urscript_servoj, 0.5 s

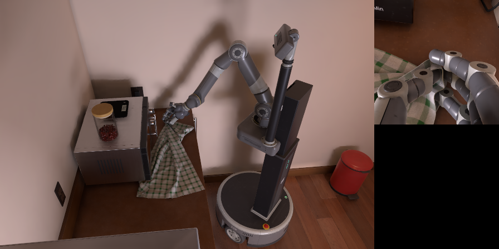R joints -9 28 23 125 26 -21 52, 609 310 954, 62 36 -69, 64 -74 19, 0, tips 0 -5 176, 30 -2 175, 0 15 181, -30 -7 171. Torso joints 754. Camera -479 1373 2166, 50 -58 -64, -77 -64 -1
servoj([-0.1537, 0.4890, 0.3972, 2.1779, 0.4567, -0.3741, 0.9105])
rq_move(255)
set_thumb([0.000, -0.005, 0.176])
set_index([0.030, -0.002, 0.175])
set_middle([0.000, 0.015, 0.181])
set_ring([-0.030, -0.007, 0.171])
set_torso([0.754])

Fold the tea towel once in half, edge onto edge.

servoj([-0.1326, 0.5360, 0.4116, 2.1099, 0.4073, -0.3338, 0.8882])
rq_move(254)
set_thumb([0.000, 0.006, 0.170])
set_middle([0.000, 0.000, 0.175])
set_ring([-0.030, -0.001, 0.175])
